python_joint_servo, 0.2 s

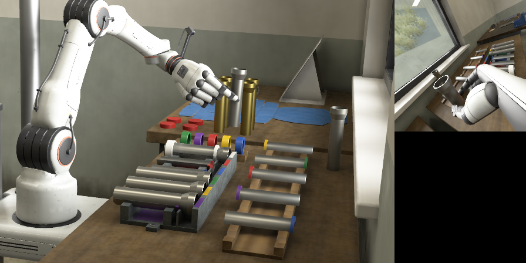R joints -78 22 90 -101 114 150, 437 485 153, 84 22 -49, 25 -97 0, 15, tips 20 41 176, 22 92 178, 10 64 89, -14 61 80, -31 60 72. Torso joints 342. Camera 750 -1450 495, -20 95 -23, 97 22 5
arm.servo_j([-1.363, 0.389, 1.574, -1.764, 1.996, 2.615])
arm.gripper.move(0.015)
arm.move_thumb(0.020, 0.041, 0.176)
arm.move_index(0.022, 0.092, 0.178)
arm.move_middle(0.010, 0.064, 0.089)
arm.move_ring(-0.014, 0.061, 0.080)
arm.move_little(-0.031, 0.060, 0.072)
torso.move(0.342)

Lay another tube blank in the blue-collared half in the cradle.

arm.servo_j([-1.334, 0.297, 1.587, -1.708, 2.033, 2.467])
arm.gripper.move(0.000)
arm.move_thumb(0.023, 0.063, 0.170)
arm.move_index(0.025, 0.071, 0.171)
arm.move_middle(0.010, 0.063, 0.089)
arm.move_little(-0.030, 0.060, 0.072)
